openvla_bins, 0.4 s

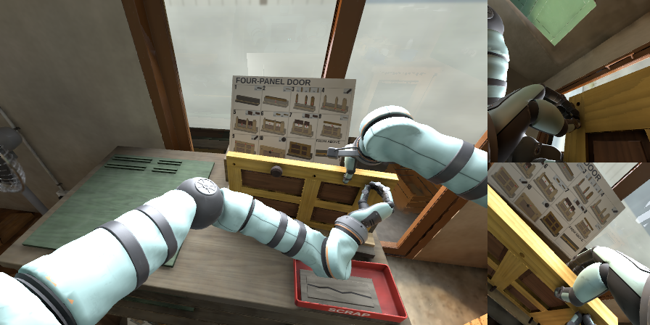R 255 31 539, 2 79 62, 25 -60 76, 16, tips 12 23 104, 20 51 105, 4 52 105. L 306 61 511, 27 -64 72, -80 27 54, 1, tips 13 -32 104, 20 -47 106, 6 -43 105. Base. Head 14 36. Camera 1460, -2 -78 -63

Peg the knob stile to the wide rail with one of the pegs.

128 128 128 128 128 128 4 128 128 128 128 128 128 128 128 128 128 128 128 128 128 128 24 128 132 128 128 123 129 128 124 128 128 128 128 128 128
